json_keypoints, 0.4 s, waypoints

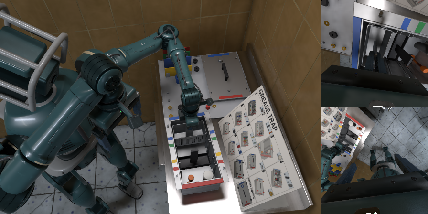R 351 29 562, 0 0 -100, 0 -100 0, 110. L 368 336 143, 0 0 -100, 68 -73 0, 8. Base. Camera 657 -166 1144, -37 42 -83, 82 57 -7
{"right": {"points": [351.4, 28.7, 681.6, 351.5, 93.8, 561.7, 351.4, -36.2, 561.5]}, "left": {"points": [368.5, 335.5, 262.8, 377.3, 325.3, 142.7, 358.4, 345.7, 142.8]}, "base": [0.0, 0.0, 0.000]}

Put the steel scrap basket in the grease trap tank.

{"right": {"points": [351.0, 28.5, 682.0, 351.1, 93.6, 562.1, 351.0, -36.4, 562.0]}, "left": {"points": [368.0, 334.6, 246.2, 374.4, 328.0, 126.2, 360.6, 342.9, 126.3]}, "base": [-0.2, -0.2, 0.000]}
